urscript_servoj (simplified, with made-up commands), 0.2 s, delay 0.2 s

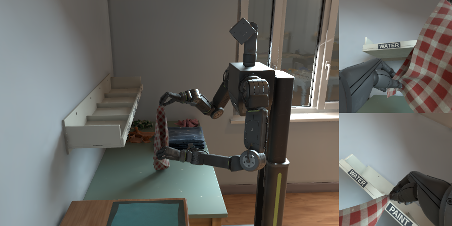R joints 16 29 -36 136 -17 -49 44, 500 -58 407, 77 28 -57, 54 19 82, 0, tips 12 36 105, 17 42 105, 4 38 105, -10 38 102, -23 40 92. L joints 0 22 -38 96 -94 -32 150, 517 84 187, 77 -48 -41, -61 -41 -68, 0, tips 12 -32 106, 18 -44 106, 3 -43 107, -10 -38 102, -23 -40 92. Torso joints 843. Base. Camera 453 1501 867, 0 -95 -31, -100 0 -2
right: servoj([0.2725, 0.5019, -0.6271, 2.3686, -0.2896, -0.8489, 0.7634])
right: rq_move(255)
right: set_thumb([0.012, 0.036, 0.105])
right: set_index([0.017, 0.042, 0.105])
right: set_middle([0.004, 0.038, 0.105])
right: set_ring([-0.010, 0.038, 0.102])
right: set_little([-0.023, 0.040, 0.092])
left: servoj([-0.0025, 0.3837, -0.6657, 1.6797, -1.6490, -0.5613, 2.6213])
left: rq_move(255)
left: set_thumb([0.012, -0.032, 0.106])
left: set_index([0.018, -0.044, 0.106])
left: set_middle([0.003, -0.043, 0.107])
left: set_ring([-0.010, -0.038, 0.102])
left: set_little([-0.023, -0.040, 0.092])
set_torso([0.843])
set_base([0.000, 0.000, 0.0000])

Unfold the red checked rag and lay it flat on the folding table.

right: set_thumb([0.014, 0.053, 0.099])
right: set_index([0.016, 0.032, 0.101])
right: set_middle([0.004, 0.035, 0.103])
right: set_ring([-0.010, 0.039, 0.102])
left: servoj([-0.0031, 0.3867, -0.6667, 1.6815, -1.6537, -0.5637, 2.6235])
left: set_thumb([0.014, -0.050, 0.101])
left: set_index([0.017, -0.034, 0.102])
left: set_middle([0.004, -0.036, 0.104])
left: set_little([-0.023, -0.041, 0.092])
set_base([0.000, 0.000, -0.0001])
